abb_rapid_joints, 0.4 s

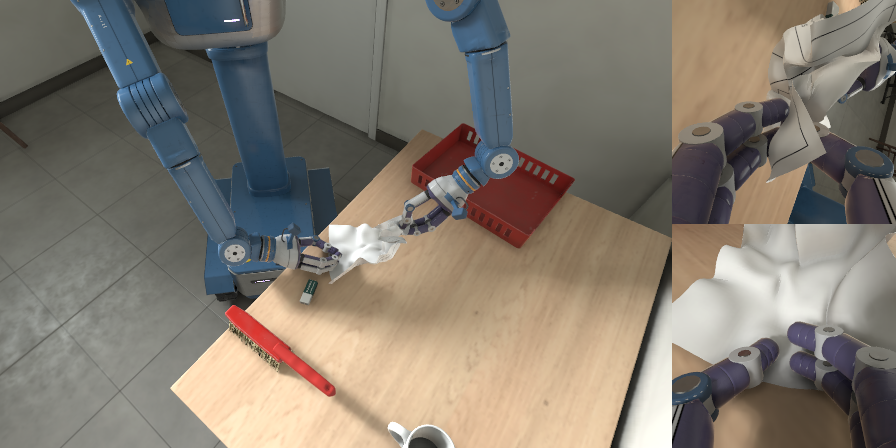R joints 65 -20 39 93 -55 -72, 498 196 19, 0 93 -36, 98 7 17, 6, tips 0 -12 145, 12 11 147, -12 11 147. L joints 99 43 70 39 -61 9, 495 369 103, 12 -72 -68, -22 -69 69, 0, tips 0 6 146, 12 -5 147, -12 -3 148. Torso joints 689. Camera 997 153 799, -60 6 -80, 13 99 -2
T_ROB_R: MoveAbsJ [65.4,-20.3,39.0,92.7,-55.2,-72.5], vmax, fine, tool0;
T_ROB_R: g_MoveTo 5.9;
T_ROB_R: Set_thumb [0.0,-12.1,145.4];
T_ROB_R: Set_index [11.5,10.6,146.8];
T_ROB_R: Set_middle [-11.5,11.2,146.9];
T_ROB_L: MoveAbsJ [99.1,43.3,70.2,38.7,-60.9,8.7], vmax, fine, tool0;
T_ROB_L: g_MoveTo 0.0;
T_ROB_L: Set_thumb [0.0,6.3,146.0];
T_ROB_L: Set_index [11.5,-4.8,146.9];
T_ROB_L: Set_middle [-11.5,-2.7,148.0];
Set_torso [688.7];

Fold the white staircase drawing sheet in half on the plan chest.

T_ROB_R: MoveAbsJ [64.7,-20.2,38.1,92.0,-54.7,-71.6], vmax, fine, tool0;
T_ROB_R: g_MoveTo 8.7;
T_ROB_R: Set_thumb [0.0,-11.6,145.8];
T_ROB_R: Set_index [11.5,10.7,146.9];
T_ROB_R: Set_middle [-11.5,15.4,148.7];
T_ROB_L: MoveAbsJ [97.3,44.0,68.4,40.1,-62.1,12.4], vmax, fine, tool0;
T_ROB_L: Set_thumb [0.0,-11.5,136.7];
T_ROB_L: Set_index [11.5,9.0,140.6];
T_ROB_L: Set_middle [-11.5,12.2,140.3];
